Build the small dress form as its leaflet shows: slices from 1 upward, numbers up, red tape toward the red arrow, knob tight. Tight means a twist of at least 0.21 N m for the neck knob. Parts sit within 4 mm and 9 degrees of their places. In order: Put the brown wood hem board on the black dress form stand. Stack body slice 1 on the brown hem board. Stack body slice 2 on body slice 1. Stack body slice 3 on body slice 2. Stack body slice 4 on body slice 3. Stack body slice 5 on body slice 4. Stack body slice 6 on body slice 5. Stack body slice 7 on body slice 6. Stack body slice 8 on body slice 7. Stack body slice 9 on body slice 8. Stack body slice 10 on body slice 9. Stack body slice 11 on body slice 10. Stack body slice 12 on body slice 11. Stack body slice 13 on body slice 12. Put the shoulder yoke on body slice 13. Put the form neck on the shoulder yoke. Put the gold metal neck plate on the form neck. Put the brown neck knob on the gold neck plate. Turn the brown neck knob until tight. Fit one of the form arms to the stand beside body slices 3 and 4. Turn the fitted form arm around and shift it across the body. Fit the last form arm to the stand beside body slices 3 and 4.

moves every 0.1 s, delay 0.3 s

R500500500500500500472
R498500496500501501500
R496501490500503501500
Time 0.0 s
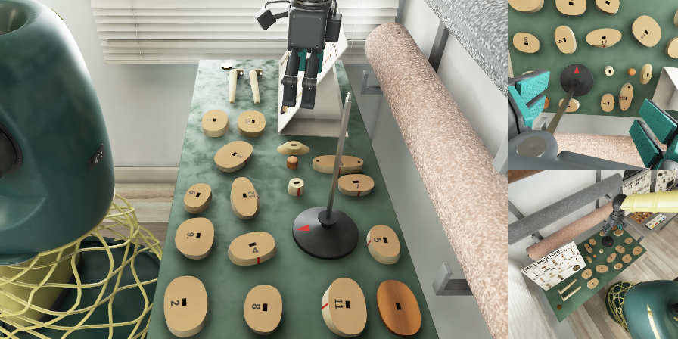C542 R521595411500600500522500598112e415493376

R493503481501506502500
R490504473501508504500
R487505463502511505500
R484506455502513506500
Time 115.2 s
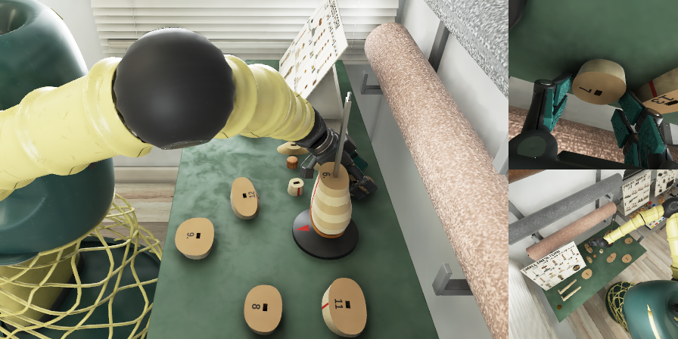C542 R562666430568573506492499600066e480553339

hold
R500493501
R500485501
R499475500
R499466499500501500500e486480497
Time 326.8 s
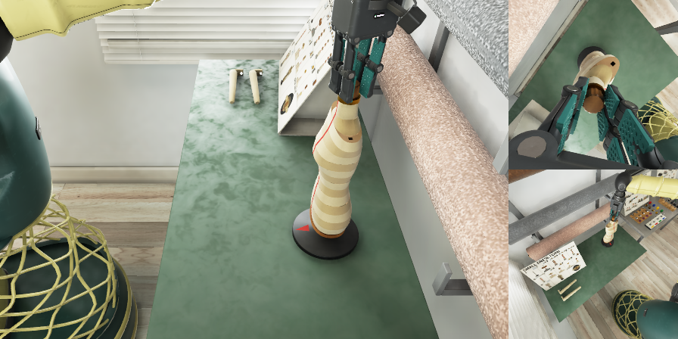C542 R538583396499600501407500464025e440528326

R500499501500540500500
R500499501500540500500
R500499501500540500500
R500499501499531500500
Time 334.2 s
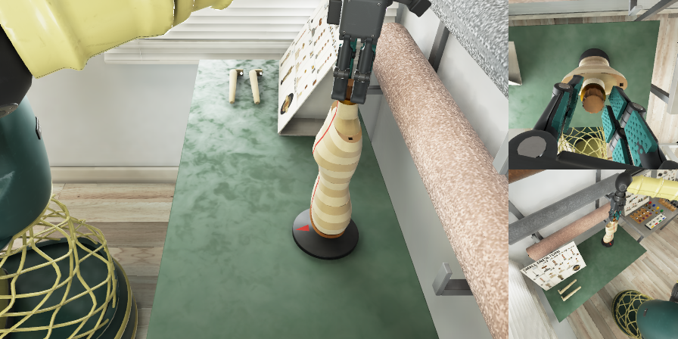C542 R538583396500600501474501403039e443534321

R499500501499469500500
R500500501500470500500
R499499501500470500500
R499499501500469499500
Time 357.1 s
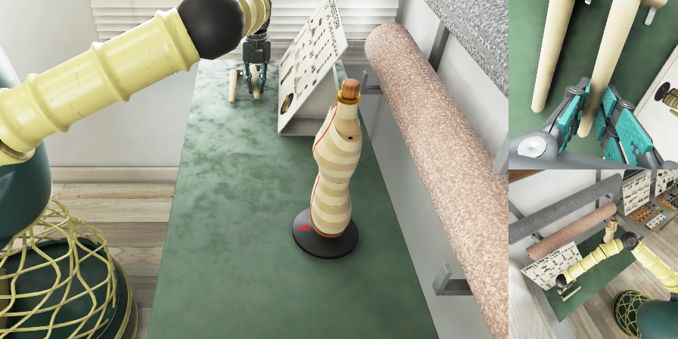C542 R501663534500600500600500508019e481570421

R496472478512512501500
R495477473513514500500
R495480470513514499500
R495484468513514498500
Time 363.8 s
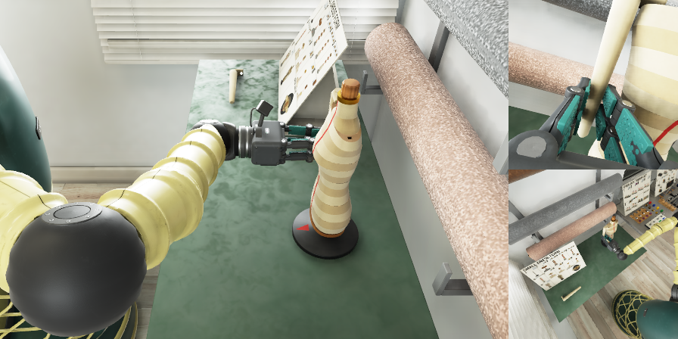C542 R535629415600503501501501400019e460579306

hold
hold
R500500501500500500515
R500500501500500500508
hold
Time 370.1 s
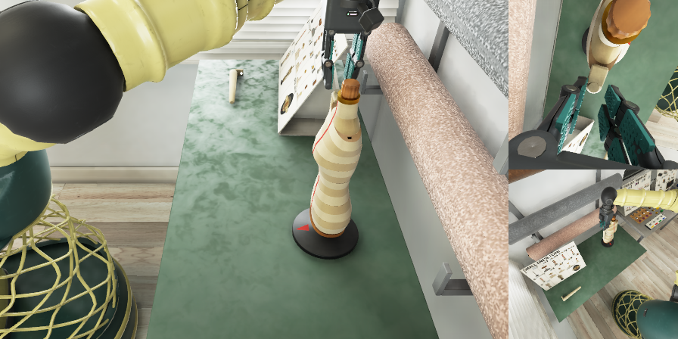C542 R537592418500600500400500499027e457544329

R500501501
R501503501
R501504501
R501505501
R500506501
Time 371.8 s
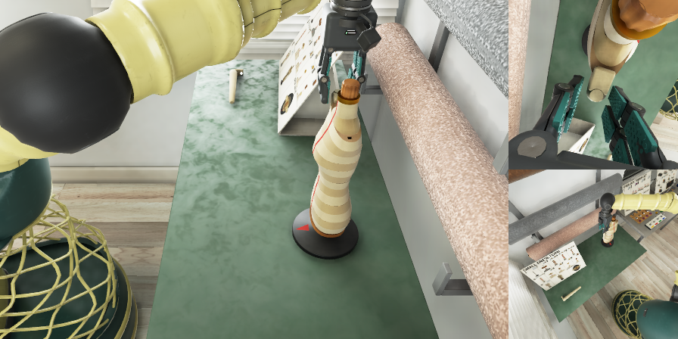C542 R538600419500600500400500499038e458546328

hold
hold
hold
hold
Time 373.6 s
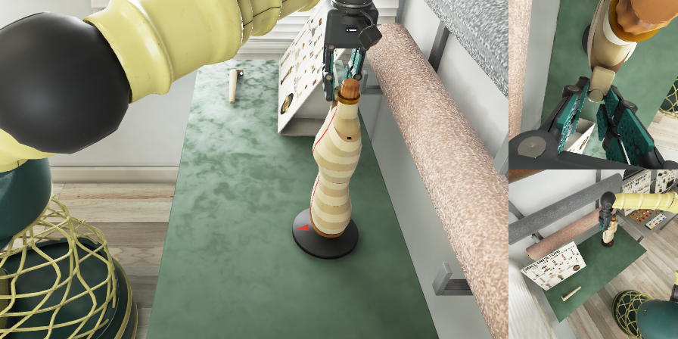C542 R538598419500600501400500499023e458546328

hold
hold
R500499500501500500500
R499498500502500500500
R499498500503500500500
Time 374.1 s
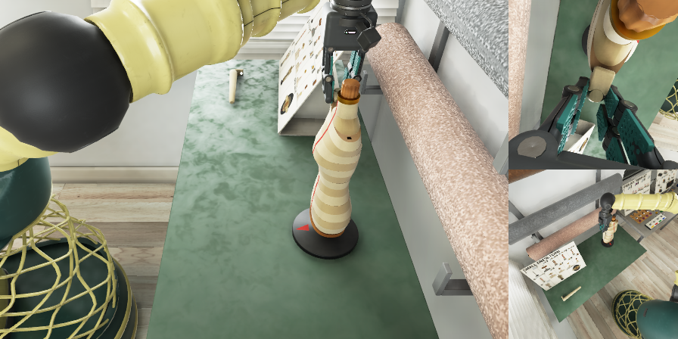C542 R538599419500600500400500499023e458546329

R500498500
R500498500501500500500
R500498501
R499497501
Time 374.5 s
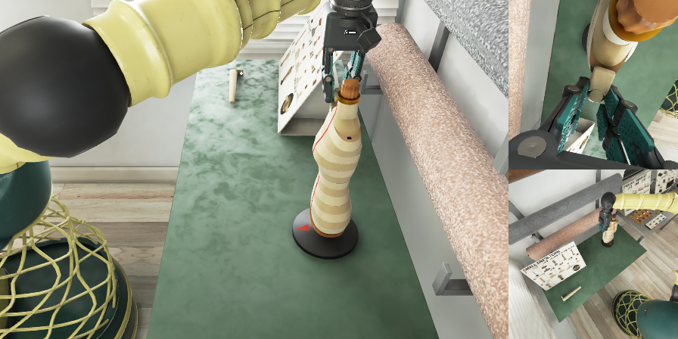C542 R538599418500600503400500499023e458546327

hold
R499497500
R500497500
R500496500
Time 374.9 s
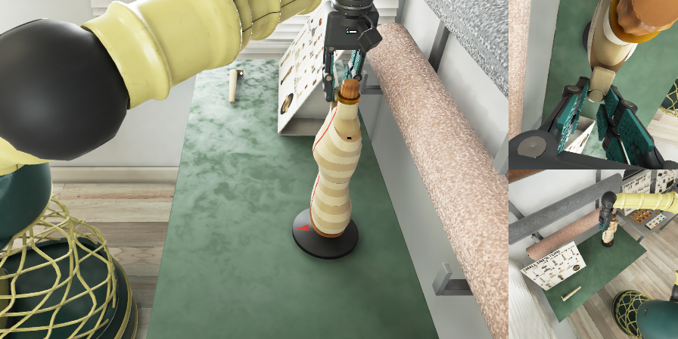C542 R538598418500600504400500499023e458546327

R500497501
R499496501
R499496501
R500495500
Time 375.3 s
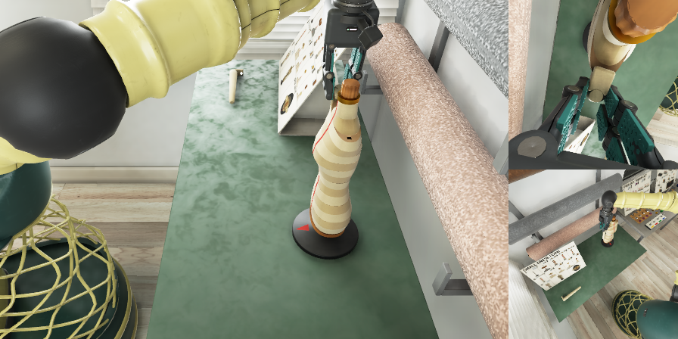C542 R538597418500600504400500499023e457546327

R500496500
R500496501
R499495501
R499495500
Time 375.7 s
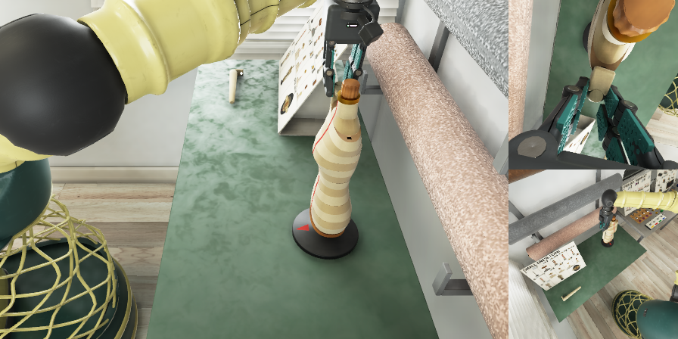C542 R538595418500600504400500499023e457545327

R499496500
hold
hold
R498500502500497500500
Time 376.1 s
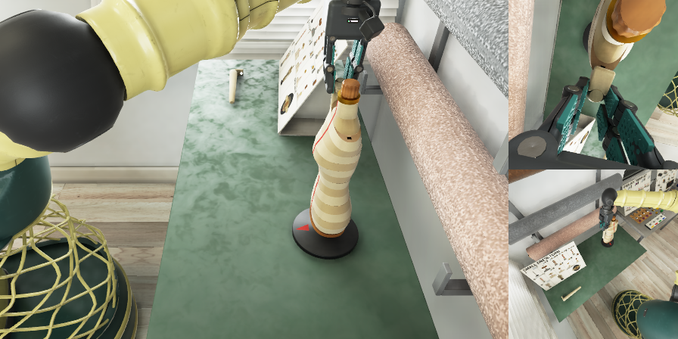C542 R538594418500600504400500499023e457545328

R495500502500493500500
R491499502500490500500
R488499501500487500500
R486499499500484500500
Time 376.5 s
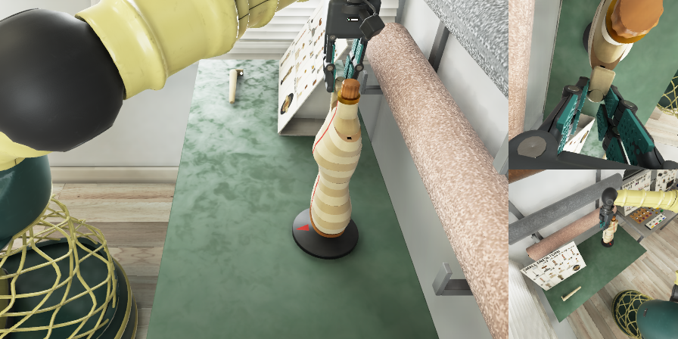C542 R538593419500600504400500498023e457545328

R485499498500482501500
R484499498500480501500
R484499497500480500500
R484499495500481500500
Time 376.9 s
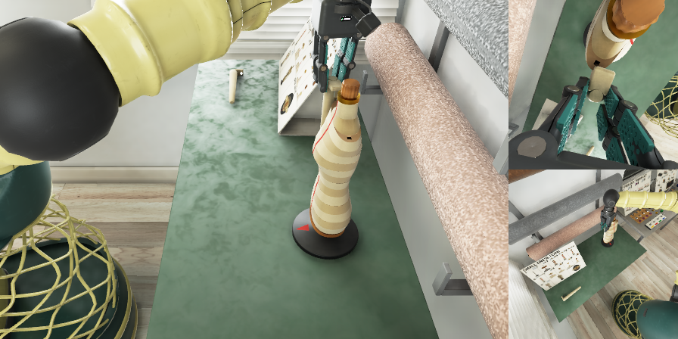C542 R533593419500600504402500479023e456546325

R485498494500481500500
R485499493500481501500e498510487
R486499491500481501500
R487500490500481500500
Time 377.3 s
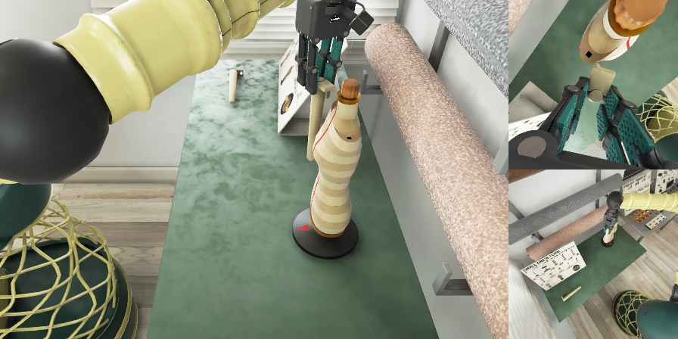C542 R526593417498600503413500451023e454548320

R488499489500481500500
R488499489500480500500
R489500487500480501500
R491500486499481501500
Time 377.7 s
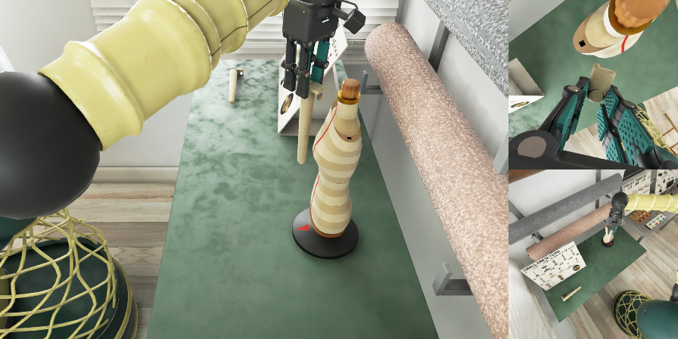C542 R520593413498600503430500428023e453552314

R492500486499481500500
R493499486500481500500
R494499484500481500500
R495500484500481500500
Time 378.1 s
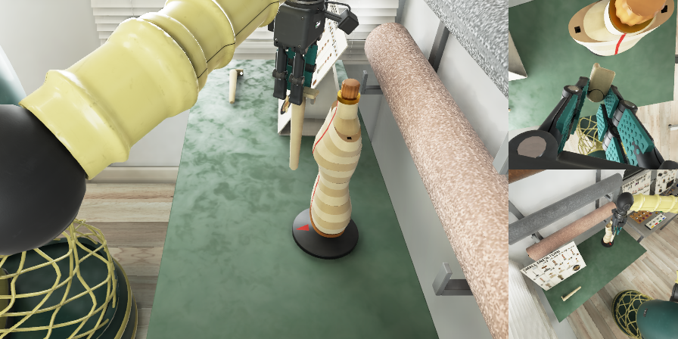C542 R516593408496600502454500411023e451556309

R496500485500481500500
R498499484500480500500e498513490
R500499483499480500500
R501500483499481501500
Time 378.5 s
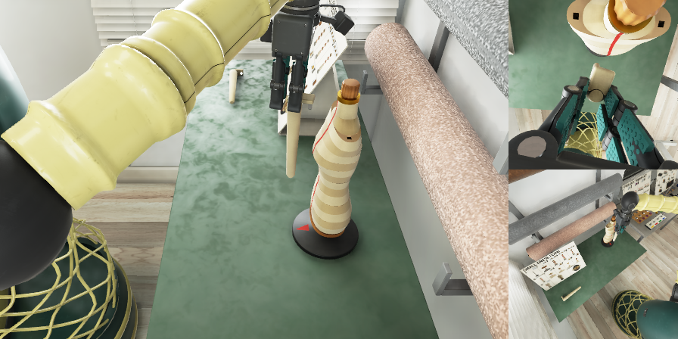C542 R513593401496600501481500402023e449560303

R501499484500481500500
R502499484500481500500
R504500484500481500500
R506500485499481500500
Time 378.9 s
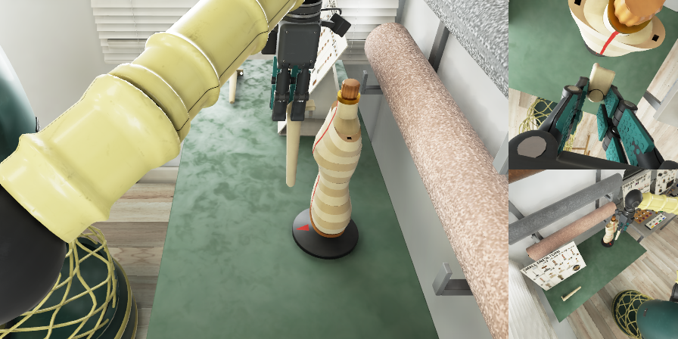C542 R513593393496600500511500401023e447565299

R507500485499481500500
R507499486500481500500
R509500487500481500500
R511500488500480500500e496497498
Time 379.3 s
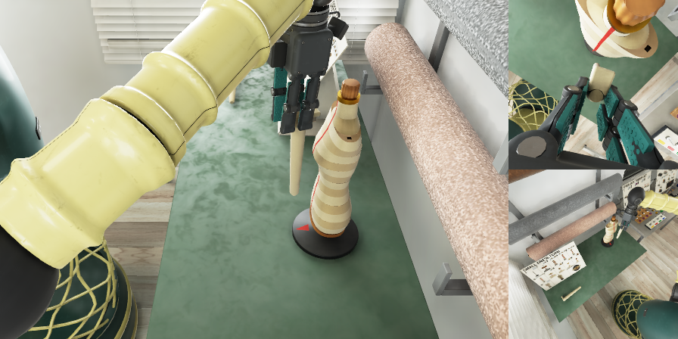C542 R515593386496600499539500408023e446568296

R511500488500480500500e496496499
R511499489500481499500
R513500490499481499500
R514500492499481500500
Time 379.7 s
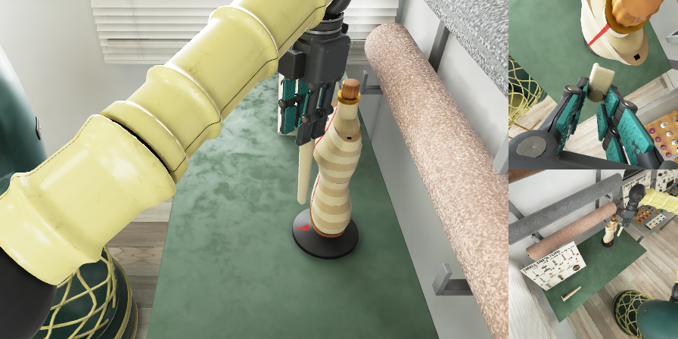C542 R519593380496600498564501423023e445570295

R514499494500481500500e501496503
R514499494500481499500e499491503
R514500495500481499500e501493503
R515501497500481500500
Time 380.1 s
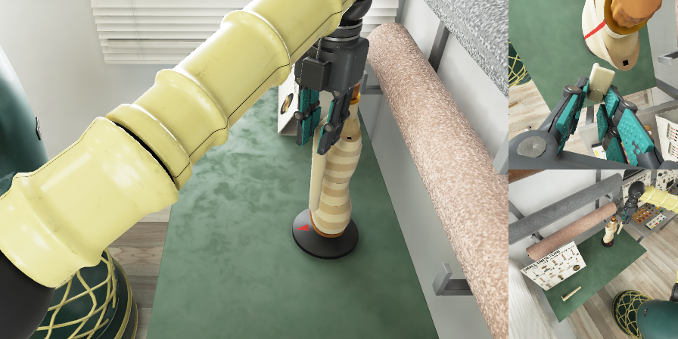C542 R525593376497600497583500445023e446570295

R515501498500481500500
R515500499500482499500
R513499501500484499500
R510500502500487500500
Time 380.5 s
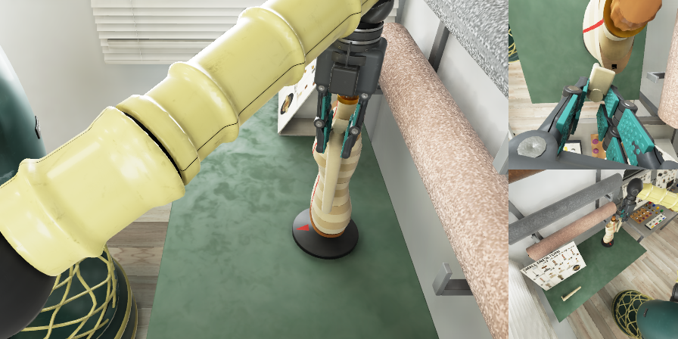C542 R531593373498600496596501471023e447567297

R507500502500490500500
R505499501500494499500
R502499501500497499500
R500499502
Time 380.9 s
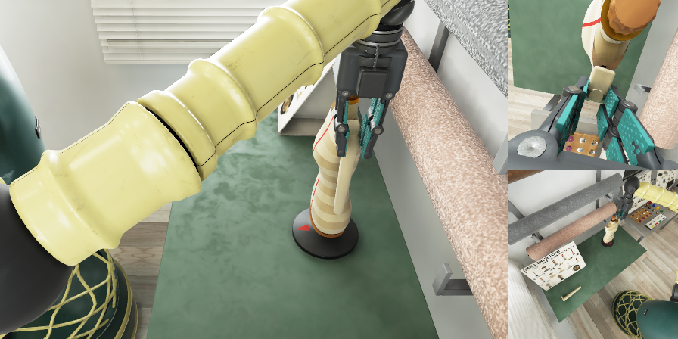C542 R537594373499600496600501494023e449567299

R500499501500499500500
hold
hold
R499500501
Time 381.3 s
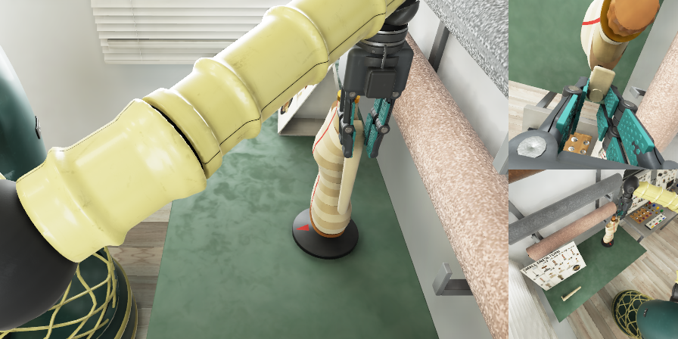C542 R538594373500600496600500501023e450567300

R498500501
R497500501
R497501500
R498501500
R499501500
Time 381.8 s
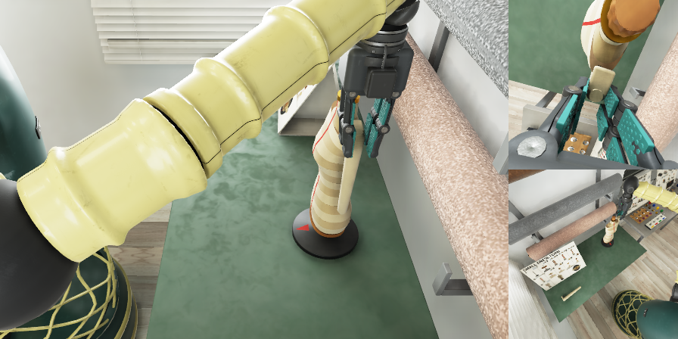C542 R538594373500600496600500501023e450567300

hold
R500501501
R500502501
hold
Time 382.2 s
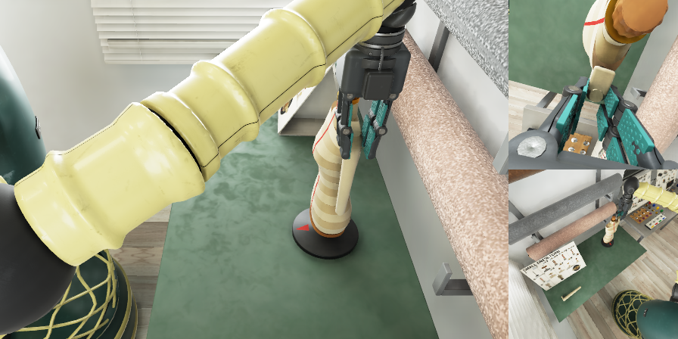C542 R538594373500600496600500501023e449567299

R499501500
R499501501
R499502501
R499502501
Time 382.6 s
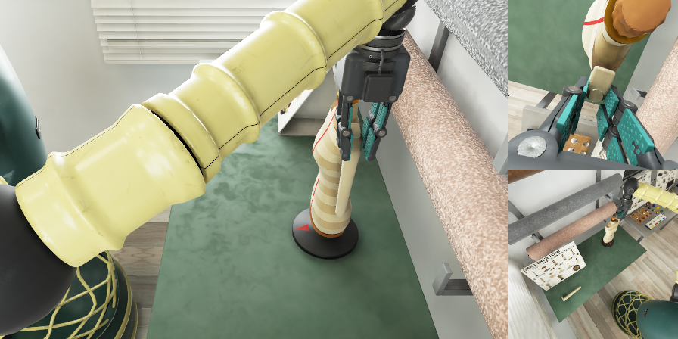C542 R538595373500600496600500501023e449567299

R499502500
R500502500
R500503501
R500503501
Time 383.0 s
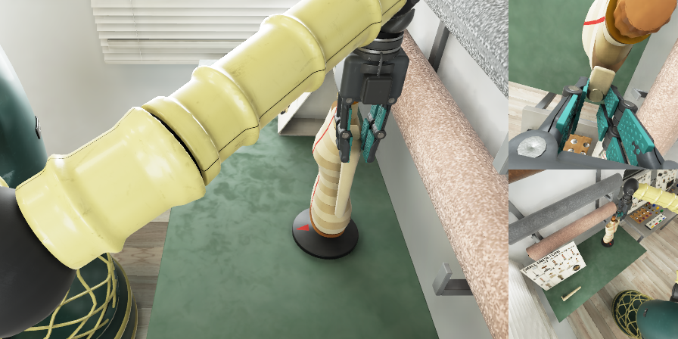C542 R537596373500600497600500501023e449568299

R499503501
R499503501
R500502500
R500502500
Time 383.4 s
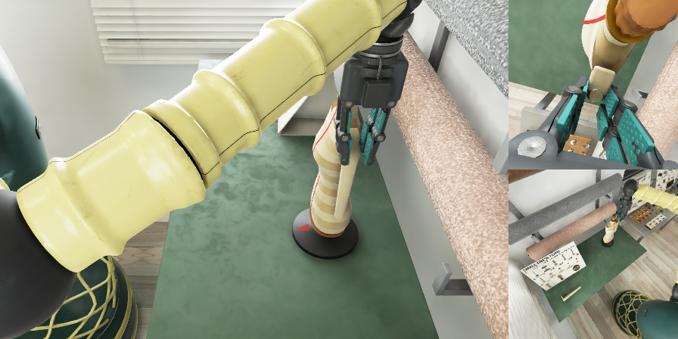C542 R538597373500600496600500501023e449568299

hold
R499501501
R499501501
hold
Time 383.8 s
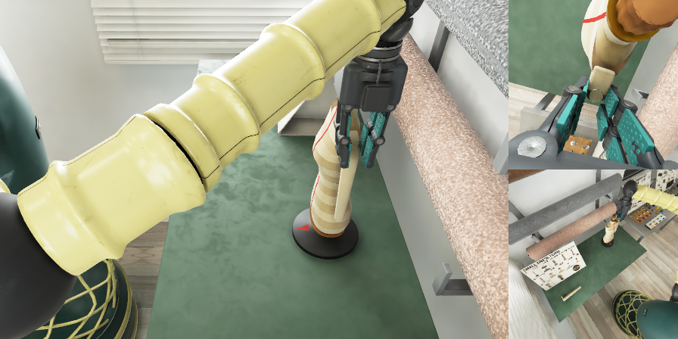C542 R538599373500600497600500501023e449569298

R500500501
R500500501
hold
hold
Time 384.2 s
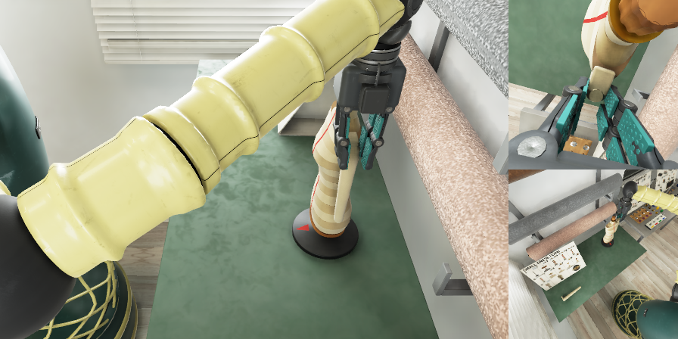C542 R538599373500600496600500501023e449569298

R499501501
R499502501
hold
R500502501
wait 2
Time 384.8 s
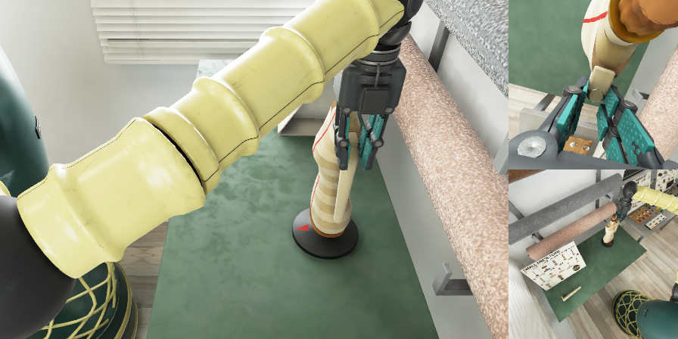C542 R537600373500600497600500501023e449569298

hold
hold
R500500501500500500500
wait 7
R500499501500500500515
hold
hold
R499500500
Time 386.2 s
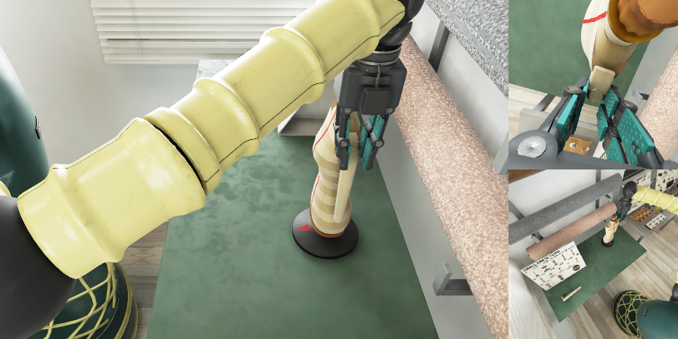C542 R538600373500600497600500501023e449569298

hold
hold
R499498501
R499492501499500500500
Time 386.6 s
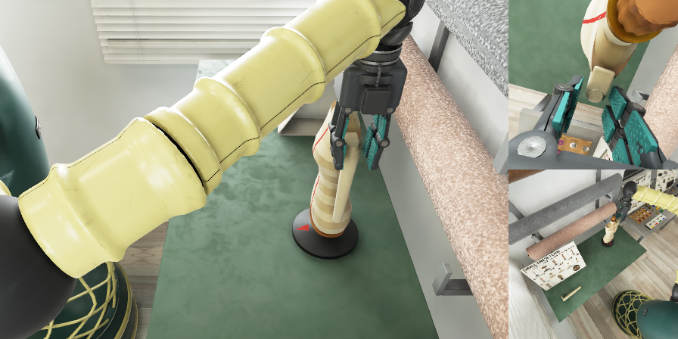C542 R538600373500600497600500501039e449569298

R499485501
R499475501
R497467501e496480508
R487462506e491474506
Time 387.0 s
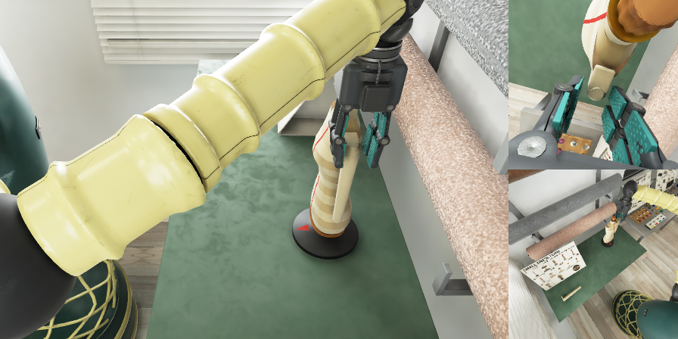C542 R538598373500600496600500501039e449569299

R474462513e489478503
R462472518
R457485523
R459494530
